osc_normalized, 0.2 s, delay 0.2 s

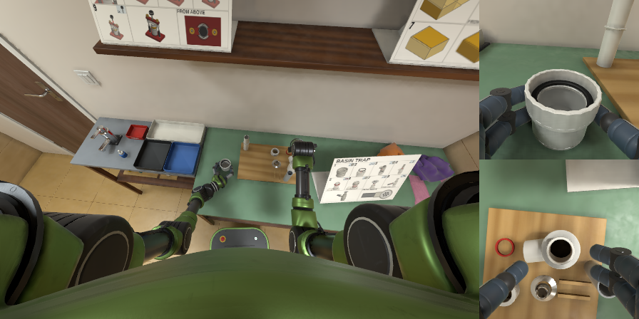R 514 -323 957, 1 -28 -96, -100 -6 0, 62, tips 0 -41 145, 12 39 146, -12 39 146. L 538 79 827, 94 -25 -24, -25 -97 0, 53, tips 0 36 144, 12 -36 146, -12 -32 146. Base. Camera 96 -1 1764, 46 -1 -89, -2 -100 0

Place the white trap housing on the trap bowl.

[0.006, -0.013, -0.103, 0.089, -0.003, 0.003, 0.00, 0.000, 0.000, 0.000, 0.000, 0.000, 0.000, 0.000, 0.000, 0.000, 0.000, 0.000, 0.000, 0.000, 0.000, 0.000, 0.39, 0.000, 0.000, 0.000, 0.000, 0.000, 0.000, 0.000, 0.000, 0.000, 0.000, 0.000, 0.000]
